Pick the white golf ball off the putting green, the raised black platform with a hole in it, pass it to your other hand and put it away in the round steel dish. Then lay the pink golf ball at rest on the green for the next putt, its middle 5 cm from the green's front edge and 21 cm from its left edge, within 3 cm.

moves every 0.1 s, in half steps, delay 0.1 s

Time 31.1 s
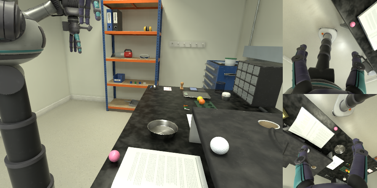C518 R469489355499600500443499582083t500450596i508549597m492549597e418434374 L437510411500600500557500418083t500550596i508451597m492451597e407460457

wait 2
R504504506504498500500
R510508516510496500500
R518512524518496500500
R524518534526494500500e528496488
R530522544532492498500e536498486
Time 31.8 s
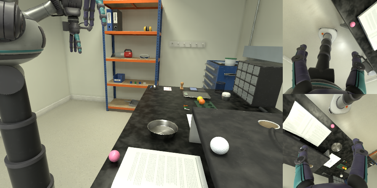C518 R471491359499599510441491580083t500450596i508549597m492549597e420434373 L437510411500600500557500418083t500550596i508451597m492451597e407460457

R538522554538494498500e542498480
R542522562546496498500e550500472
R546522566554498496500e556504468
R552518568558502494500e562508464
R560512570562510494500e566514460
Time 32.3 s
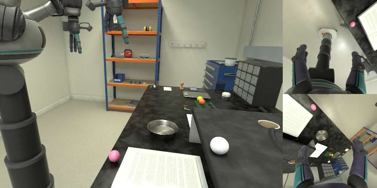C518 R483497376500587549437462568083t500450596i508549597m492549597e432434367 L437510411500600500557500418083t500550596i508451597m492451597e407460457

R566508566566518494500e570520456
R574504554568526492500e570528452
R584498540568538492500e570534448
R592492522570548496500
R598486500570556500500
